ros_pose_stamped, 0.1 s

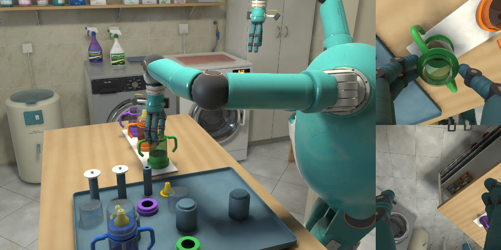R 336 -284 338, 0 0 -100, 0 100 0, 126, tips 0 -75 146, 12 74 147, -12 74 147. L 553 218 111, 0 1 -100, 9 -100 -1, 56, tips 0 37 145, 12 -36 147, -12 -36 147. Base. Camera 87 1192 580, 32 -87 -37, -94 -35 0
right_pose: {position: {x: 0.3359, y: -0.2837, z: 0.3378}, orientation: {x: 0.000, y: 1.000, z: 0.000, w: 0.002}}
right_gripper: {position: 0.1261}
right_thumb: {thumb_x: 0.0000, thumb_y: -0.0749, thumb_z: 0.1456}
right_index: {index_x: 0.0115, index_y: 0.0736, index_z: 0.1467}
right_middle: {middle_x: -0.0115, middle_y: 0.0736, middle_z: 0.1467}
left_pose: {position: {x: 0.5535, y: 0.2182, z: 0.1105}, orientation: {x: -0.999, y: -0.043, z: 0.002, w: 0.004}}
left_gripper: {position: 0.0563}
left_thumb: {thumb_x: 0.0000, thumb_y: 0.0375, thumb_z: 0.1454}
left_index: {index_x: 0.0115, index_y: -0.0360, index_z: 0.1466}
left_middle: {middle_x: -0.0115, middle_y: -0.0358, middle_z: 0.1465}
base: {forward: 0.0000, left: 0.0000, turn_left: 0.000}

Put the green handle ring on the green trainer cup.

left_pose: {position: {x: 0.5535, y: 0.2181, z: 0.1127}, orientation: {x: -0.999, y: -0.043, z: 0.002, w: 0.004}}
left_gripper: {position: 0.0617}
left_thumb: {thumb_x: 0.0000, thumb_y: 0.0404, thumb_z: 0.1454}
left_index: {index_x: 0.0115, index_y: -0.0395, index_z: 0.1466}
left_middle: {middle_x: -0.0115, middle_y: -0.0394, middle_z: 0.1465}
base: {forward: 0.0001, left: -0.0002, turn_left: 0.000}
